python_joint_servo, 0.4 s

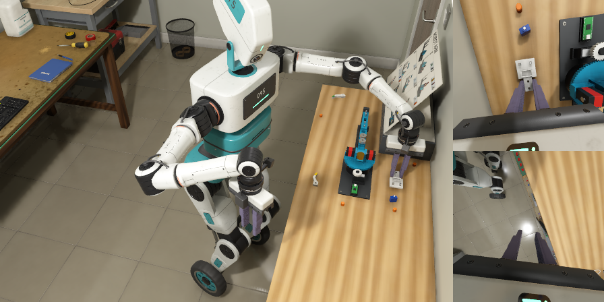R joints 109 75 -86 101 -80 110 -52, 400 -420 1064, 0 0 -100, 98 -17 0, 35. L joints 91 23 -105 50 -80 80 -43, 618 240 871, 0 0 -100, -93 -38 0, 21. Torso joints 356. Base. Camera 882 -1102 2110, -47 58 -67, 79 61 -4
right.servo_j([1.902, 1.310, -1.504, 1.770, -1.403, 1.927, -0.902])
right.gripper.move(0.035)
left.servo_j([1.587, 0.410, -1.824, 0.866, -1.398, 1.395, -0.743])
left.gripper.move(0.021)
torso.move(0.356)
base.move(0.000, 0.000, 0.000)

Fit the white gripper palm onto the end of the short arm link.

left.servo_j([1.628, 0.416, -1.812, 0.877, -1.389, 1.439, -0.739])
left.gripper.move(0.000)
